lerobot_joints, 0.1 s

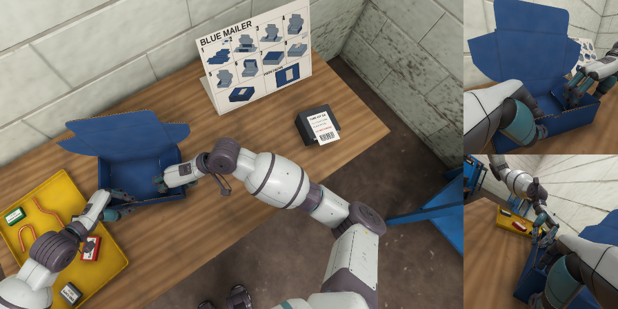R joints 41 43 -31 119 77 -59 -36, 560 -71 52, 8 30 -95, 25 92 31, 53, tips 21 19 153, 29 92 154, 6 93 154. L joints 45 56 -45 124 53 -39 45, 564 81 57, -9 -58 -81, -95 31 -11, 0, tips 21 -46 153, 29 -64 155, 5 -63 154. Torso joints 467. Base. Camera 286 -161 978, 30 -13 -94, -41 -91 0
{"right_j1.pos": 41.3, "right_j2.pos": 42.9, "right_j3.pos": -30.7, "right_j4.pos": 119.0, "right_j5.pos": 77.2, "right_j6.pos": -58.7, "right_j7.pos": -36.1, "right_grip.pos": 44, "right_thumb_x.pos": 21.1, "right_thumb_y.pos": 19.4, "right_thumb_z.pos": 153.3, "right_index_x.pos": 29.5, "right_index_y.pos": 92.0, "right_index_z.pos": 154.3, "right_middle_x.pos": 6.2, "right_middle_y.pos": 92.8, "right_middle_z.pos": 154.2, "left_j1.pos": 45.3, "left_j2.pos": 56.1, "left_j3.pos": -44.9, "left_j4.pos": 124.4, "left_j5.pos": 53.0, "left_j6.pos": -38.6, "left_j7.pos": 45.1, "left_grip.pos": 0, "left_thumb_x.pos": 21.1, "left_thumb_y.pos": -46.3, "left_thumb_z.pos": 152.6, "left_index_x.pos": 28.9, "left_index_y.pos": -63.8, "left_index_z.pos": 154.5, "left_middle_x.pos": 4.8, "left_middle_y.pos": -62.5, "left_middle_z.pos": 153.5, "t1.pos": 467.3, "forward.pos": 0.0, "left.pos": 0.0, "turn_left.pos": 0.0}

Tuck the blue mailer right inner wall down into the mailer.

{"right_j1.pos": 43.3, "right_j2.pos": 42.7, "right_j3.pos": -32.7, "right_j4.pos": 119.1, "right_j5.pos": 74.0, "right_j6.pos": -61.6, "right_j7.pos": -33.0, "right_grip.pos": 37, "right_thumb_x.pos": 22.1, "right_thumb_y.pos": 24.4, "right_thumb_z.pos": 153.3, "right_index_x.pos": 29.5, "right_index_y.pos": 87.0, "right_index_z.pos": 154.3, "right_middle_x.pos": 6.2, "right_middle_y.pos": 88.8, "right_middle_z.pos": 154.2, "left_j1.pos": 45.2, "left_j2.pos": 55.8, "left_j3.pos": -45.2, "left_j4.pos": 124.1, "left_j5.pos": 53.0, "left_j6.pos": -38.5, "left_j7.pos": 44.9, "left_grip.pos": 0, "left_thumb_x.pos": 20.6, "left_thumb_y.pos": -73.5, "left_thumb_z.pos": 141.6, "left_index_x.pos": 28.6, "left_index_y.pos": -43.5, "left_index_z.pos": 144.9, "left_middle_x.pos": 6.3, "left_middle_y.pos": -54.4, "left_middle_z.pos": 149.4, "t1.pos": 466.9, "forward.pos": 0.0, "left.pos": 0.0, "turn_left.pos": 0.0}
